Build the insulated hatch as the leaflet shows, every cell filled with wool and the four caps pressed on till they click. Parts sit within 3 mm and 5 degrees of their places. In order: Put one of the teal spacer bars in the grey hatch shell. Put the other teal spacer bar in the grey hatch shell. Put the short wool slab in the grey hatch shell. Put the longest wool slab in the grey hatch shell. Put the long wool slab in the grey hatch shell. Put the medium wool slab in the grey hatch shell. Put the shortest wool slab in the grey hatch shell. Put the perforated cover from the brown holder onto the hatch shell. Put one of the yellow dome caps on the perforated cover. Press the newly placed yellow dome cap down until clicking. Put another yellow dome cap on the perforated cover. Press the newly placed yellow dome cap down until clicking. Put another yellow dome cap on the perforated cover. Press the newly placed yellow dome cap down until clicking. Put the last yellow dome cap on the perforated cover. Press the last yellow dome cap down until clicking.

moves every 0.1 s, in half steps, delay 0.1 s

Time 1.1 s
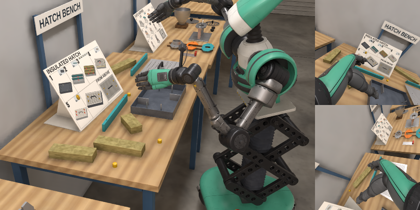C529 R490622709418555485501529596096t515488623i521606624m504606625r487607622l472604602e590613744 L495650575480552583598503522096t515512623i521394624m504394625r487393622l472396602e577697537

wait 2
R498502495496498500500
R495506488490496502500
R492512480481492501500e503506504
R491516470474490502500e504508505
R491516461467486503500e504512505
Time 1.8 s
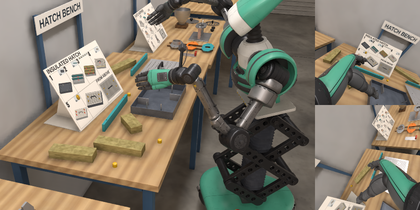C529 R488624705418551474496540592096t515488623i521606624m504606625r487607622l472604602e590614745 L495650575480552583597503522096t515512623i521394624m504394625r487393622l472396602e577696537

R489518451458484503500e503518506
R490512443451484503500e503520508
R492506435442484503500e502522510
R493498428432482505500e503528511
R494486425423482505500e503530511
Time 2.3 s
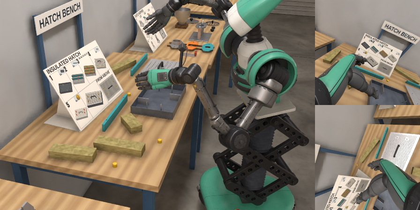C529 R486625688423529444483577562096t515488623i521606624m504606625r487607622l472604602e591619747 L495650575480552583597503522096t515512623i521394624m504394625r487393622l472396602e577696537

R495472423416484505500e502532510
R498454427408488503500e500534509 L500498500
R500438436400490501500e495540509
R498422452393492498500e495540509
R496410473386494497500e494542508
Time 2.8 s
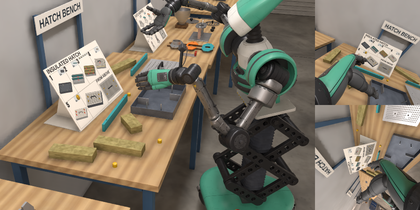C529 R485610670428472436479596483096t515488623i521606624m504606625r487607622l472604602e591626749 L495650575480552583597503522096t515512623i521394624m504394625r487393622l472396602e577696537

R492406498383498495500e492546507
R484404526380502491500e490546506
R475414552377504485500e487542502
R467432575376508482500 Le500500500
R459460596376512478500
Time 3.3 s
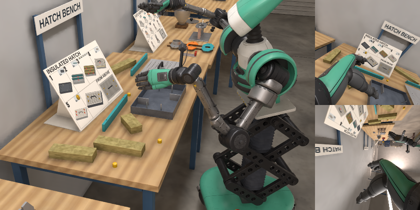C529 R480588681422438492484532407096t515488623i521606624m504606625r487607622l472604602e588636750 L495650575480552583598503522096t515512623i521394624m504394625r487393622l472396602e576697537

R457482608377514476500
R452522613381516469500
R450554607385520464500e478536495
R453586597392524461500e475530491
R462610580398526458500e475532491
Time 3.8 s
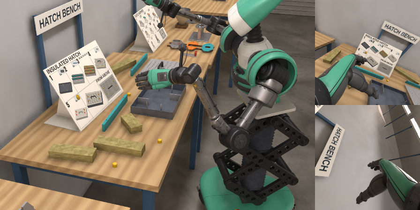C529 R467597711415488551464443426096t515488623i521606624m504606625r487607622l472604602e583646749 L495650575480552583598503522096t515512623i521394624m504394625r487393622l472396602e577697537

R475626561404526454500e477528492
R487640541412526452500e473528488
R499638527424530451500e473524488
R515632528438534451500e481514492
R530630534452536450500e488506496
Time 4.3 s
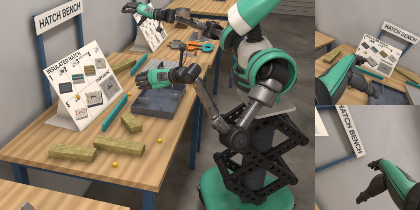C529 R466634722439560552426433490096t515488623i521606624m504606625r487607622l472604602e578651747 L495650575480552583597503522096t515512623i521394624m504394625r487393622l472396602e577697537

R539620537462538448500e492500498
R548606530470536450500e491500495
R552590521477532454500e491502495
R555578516481528458500e493502496
R551564511484524462500e496500500
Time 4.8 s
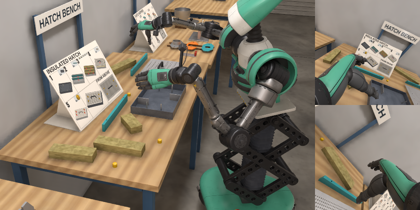C529 R480662729485589544409471528096t515488623i521606624m504606625r487607622l472604602e577651746 L495650575480552583597503522096t515512623i521394624m504394625r487393622l472396602e577696537

R544548507487520468500e496498500
R536534505491516475500
R529524504494512481500
R521514502497508489500
R511506501498504495500
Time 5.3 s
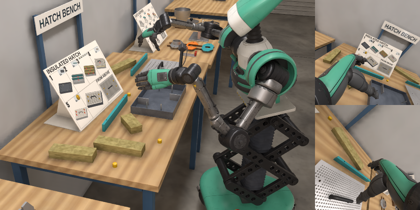C529 R489671730509593537410492542096t515488623i521606624m504606625r487607622l472604602e576651746 L495650575480552583598503522096t515512623i521394624m504394625r487393622l472396602e576697537

hold
hold
hold
Rr500498500
Ri501500500m501500500r500480501l501492504
R500500500i502500500r501448487l503463506
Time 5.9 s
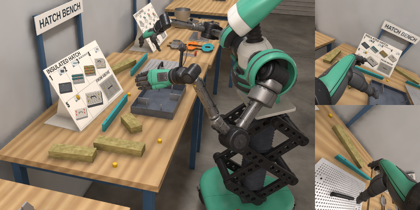C529 R490671730510593536410493543096t515488623i521606624m504606625r488604622l472604602e576651746 L495650575480552583597503522096t515512623i521394624m504394625r487393622l472396602e576697537

Ri502500500m502500500r502439457l507440486
Rr502461448l506449460
Rr501489463l507477456
Rr501499489l501496475
Rr500500498l500500492
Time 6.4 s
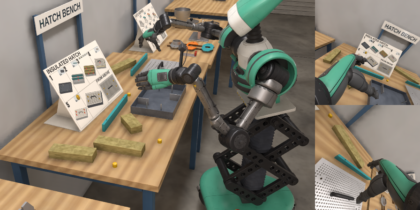C529 R489671730510593536410493543096t515488623i523606624m506606625r490540569l479538566e576651746 L495650575480552583597503522096t515512623i521394624m504394625r487393622l472396602e576697537

Rr500500498 L502500496498500499500
Rr500500498l500500498 L506502480491496495500
Rr500500498 L512506461481494492500
Rl500500498 L519508442473490488500
L520512432467490485500
